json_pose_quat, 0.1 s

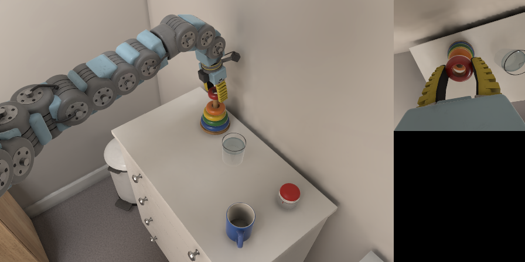R 544 -598 155, 6 -15 -99, -92 -38 0, 52. Base. Camera -307 -343 948, 65 -14 -74, -23 -97 -2
{"arm": {"position": [0.544, -0.598, 0.155], "rotation": [0.044, 0.829, -0.554, 0.066], "gripper": 0.052}, "base": [0.000, 0.000, 0.000]}

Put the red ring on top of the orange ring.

{"arm": {"position": [0.544, -0.601, 0.151], "gripper": 0.047}}
